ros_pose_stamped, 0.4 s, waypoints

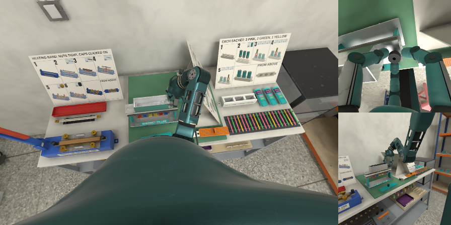R 503 -90 164, -2 10 -99, -72 -69 -6, 26, tips 0 -21 152, 20 12 152, -16 9 153. Base. Head -7 62. Camera 94 -8 823, 47 -6 -88, -12 -99 0
pose: {position: {x: 0.5026, y: -0.0901, z: 0.1636}, orientation: {x: -0.920, y: 0.388, z: 0.027, w: 0.044}}
gripper: {position: 0.0258}
thumb: {thumb_x: 0.0000, thumb_y: -0.0211, thumb_z: 0.1523}
index: {index_x: 0.0204, index_y: 0.0117, index_z: 0.1519}
middle: {middle_x: -0.0164, middle_y: 0.0095, middle_z: 0.1527}
base: {forward: 0.0000, left: 0.0000, turn_left: 0.000}
head: {pan: -0.121, tilt: 1.082}

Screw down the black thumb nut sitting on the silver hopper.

pose: {position: {x: 0.5017, y: -0.0905, z: 0.1618}, orientation: {x: -0.793, y: 0.607, z: 0.017, w: 0.050}}
gripper: {position: 0.0028}
thumb: {thumb_x: 0.0000, thumb_y: -0.0033, thumb_z: 0.1438}
index: {index_x: -0.0013, index_y: -0.0009, index_z: 0.1399}
middle: {middle_x: 0.0061, middle_y: -0.0040, middle_z: 0.1385}
